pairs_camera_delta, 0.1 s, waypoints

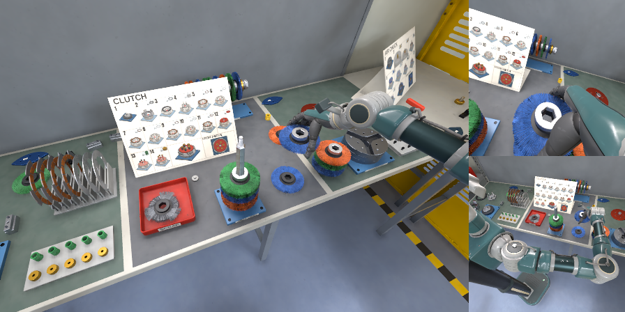R 198 -51 679, -35 67 66, -18 -73 65, 96, tips 15 -20 119, 21 116 119, 4 113 121, -13 108 120, -29 105 102. Base. Head -3 49. Camera 690, 0 -66 -75

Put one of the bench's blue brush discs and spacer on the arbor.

position x=-32 y=-45 z=-76 rotation rx=+0.0 ry=+1.1 rz=+1.1 thumb thumb_x=-1 thumb_y=+9 thumb_z=+2 index index_x=-1 index_y=-14 index_z=+5 middle middle_x=+0 middle_y=-4 middle_z=+1 ring ring_x=+0 ring_y=-2 ring_z=+1 little little_x=+0 little_y=+0 little_z=+0 | base forward=+0 left=+0 turn_left=+0.0
